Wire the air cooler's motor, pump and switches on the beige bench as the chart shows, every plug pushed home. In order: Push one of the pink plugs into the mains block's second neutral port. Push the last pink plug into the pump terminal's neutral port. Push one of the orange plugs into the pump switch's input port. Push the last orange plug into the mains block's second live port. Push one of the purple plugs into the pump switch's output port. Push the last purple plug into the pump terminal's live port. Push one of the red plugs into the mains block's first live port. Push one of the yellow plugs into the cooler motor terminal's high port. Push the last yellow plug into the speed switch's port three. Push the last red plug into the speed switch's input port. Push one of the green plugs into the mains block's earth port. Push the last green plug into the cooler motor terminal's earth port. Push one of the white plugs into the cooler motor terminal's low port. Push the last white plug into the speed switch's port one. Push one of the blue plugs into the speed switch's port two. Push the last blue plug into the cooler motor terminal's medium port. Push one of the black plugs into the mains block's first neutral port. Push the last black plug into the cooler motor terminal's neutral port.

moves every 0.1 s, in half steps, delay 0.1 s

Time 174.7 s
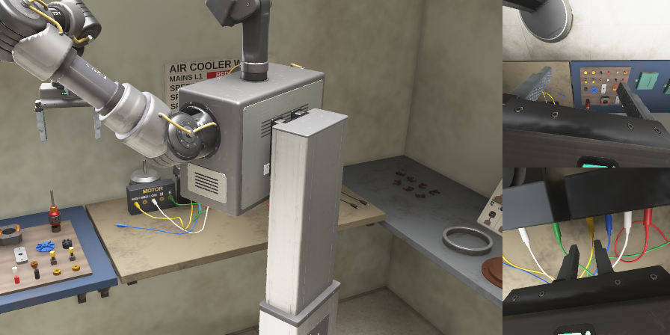C524 R443730705487598517581500559026e494624709 L398624559500600500403500478110e396548496

R368498418500438500500e396502432
R367498417500436500500
R369500416500434500500
R387500425501442502500
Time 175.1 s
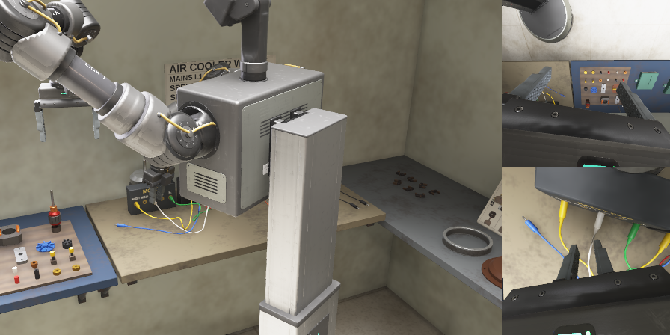C524 R416730687482598510547500588026e473625693 L398624559500600500403500478110e396548496

R405500435499452503500
R438500459499468503500
R467498478500482500500
R488498493
